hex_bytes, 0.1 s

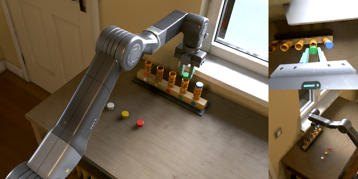R 233 791 899, 0 100 0, 81 0 -58, 28. Base. Camera 940, 2 70 71, 100 -3 0

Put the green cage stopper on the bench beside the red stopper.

7628057F9800800800C8D800800800
